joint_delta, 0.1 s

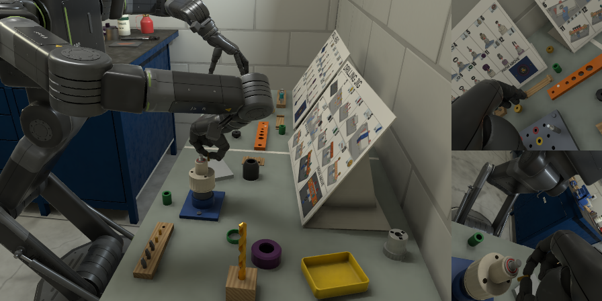R joints 80 40 -90 65 127 -99 -130, 448 -222 919, -3 24 -97, -88 46 14, 0, tips 17 36 106, 19 53 108, 7 44 65, -10 42 57, -22 42 52. L joints 73 71 -78 127 50 -70 62, 429 271 972, 0 0 -100, -100 0 0, 96, tips 15 12 123, 21 -106 124, 4 -106 125, -13 -107 122, -28 -104 102. Torso joints 326. Base. Camera 589 -980 1334, -12 88 -46, 99 13 -1

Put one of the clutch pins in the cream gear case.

R499498497500493501500500t501503499i501496498m500500500r500500500l500500500 L500500500499500500500500 B500500500
